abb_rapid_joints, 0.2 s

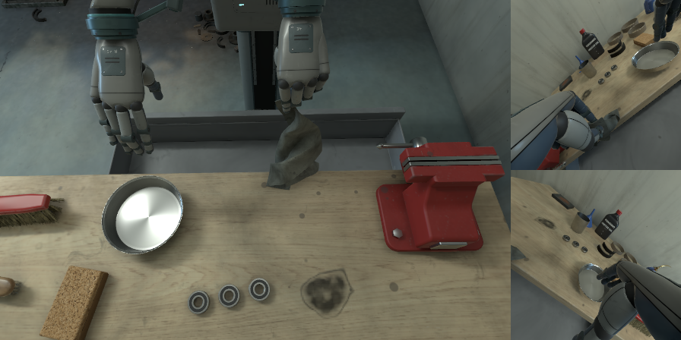R joints 156 52 44 115 77 74 -146, 522 -180 1044, 0 0 -100, 100 0 0, 93, tips 15 -10 122, 21 103 119, 4 105 123, -13 105 119, -28 101 98. L joints 165 25 43 118 -51 -62 89, 478 52 1042, 0 0 -100, -100 -3 0, 0, tips 17 -48 120, 16 -61 122, 7 -34 72, -8 -29 64, -17 -31 56. Torso joints 715. Camera 804 21 1438, -43 -5 -90, -3 100 -4
T_ROB_R: MoveAbsJ [156.0,52.3,44.2,115.5,76.5,74.4,-146.4], vmax, fine, tool0;
T_ROB_R: g_MoveTo 93.1;
T_ROB_R: Set_thumb [14.8,-9.7,122.0];
T_ROB_R: Set_index [21.3,103.4,119.1];
T_ROB_R: Set_middle [3.9,105.1,122.9];
T_ROB_R: Set_ring [-12.6,105.4,119.5];
T_ROB_R: Set_little [-28.4,101.5,98.4];
T_ROB_L: MoveAbsJ [164.9,25.0,43.1,118.0,-50.7,-62.3,89.2], vmax, fine, tool0;
T_ROB_L: g_MoveTo 0.0;
T_ROB_L: Set_thumb [16.7,-47.8,120.2];
T_ROB_L: Set_index [15.9,-60.9,121.8];
T_ROB_L: Set_middle [6.9,-33.8,71.7];
T_ROB_L: Set_ring [-8.2,-29.0,63.9];
T_ROB_L: Set_little [-17.3,-31.3,56.1];
Set_torso [714.6];

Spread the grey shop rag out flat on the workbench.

T_ROB_L: Set_thumb [18.7,-67.4,109.1];
T_ROB_L: Set_index [19.7,-42.8,116.2];
T_ROB_L: Set_middle [6.9,-33.6,70.9];
T_ROB_L: Set_ring [-8.6,-29.3,63.2];
T_ROB_L: Set_little [-16.7,-31.4,56.7];
